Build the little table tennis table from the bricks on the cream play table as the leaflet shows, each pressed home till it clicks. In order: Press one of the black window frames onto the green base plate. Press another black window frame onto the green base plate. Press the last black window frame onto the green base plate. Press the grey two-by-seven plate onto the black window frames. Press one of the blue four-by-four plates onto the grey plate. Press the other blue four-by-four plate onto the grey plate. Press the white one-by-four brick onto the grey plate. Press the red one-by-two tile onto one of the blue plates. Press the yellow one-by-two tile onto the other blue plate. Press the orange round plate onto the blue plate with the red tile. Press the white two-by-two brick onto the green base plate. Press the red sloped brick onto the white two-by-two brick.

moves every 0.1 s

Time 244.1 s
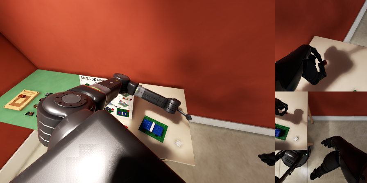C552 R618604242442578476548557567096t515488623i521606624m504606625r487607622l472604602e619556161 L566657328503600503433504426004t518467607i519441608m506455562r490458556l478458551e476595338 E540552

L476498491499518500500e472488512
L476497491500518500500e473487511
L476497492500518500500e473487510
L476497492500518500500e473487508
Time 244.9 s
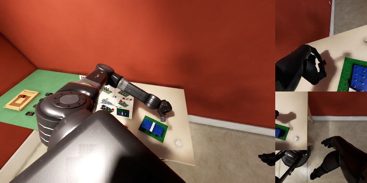C552 R618604242442578476548557567096t515488623i521606624m504606625r487607622l472604602e619556161 L547655321503600501405504468004t518467607i519441608m506455562r490458556l478458551e454584344 E540552

L477498491500518500500
L476498492500518500500
L476498493499518500500
L475498492499518500500
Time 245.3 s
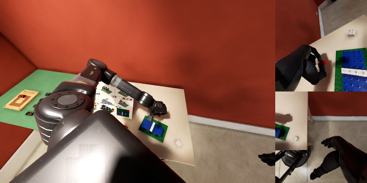C552 R618604242442578476548557567096t515488623i521606624m504606625r487607622l472604602e619556161 L537655317504600500400504496004t518467607i519441608m506455562r490458556l478458551e445578346 E540552

L476499492500518500500
L476499491500518501500
L476499492500518501500e494476505
L477498492500518500500e497473506
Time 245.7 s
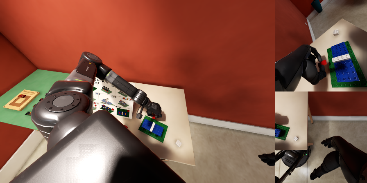C552 R618604242442578476548557567096t515488623i521606624m504606625r487607622l472604602e619556161 L528654314503600500402503521004t518467607i519441608m506455562r490458556l478458551e441570347 E540552

L477498492500517500500e499474505
L479501491499516500500e502479504
L481506490499513501500e504487503
L484514488500508501500e501502500
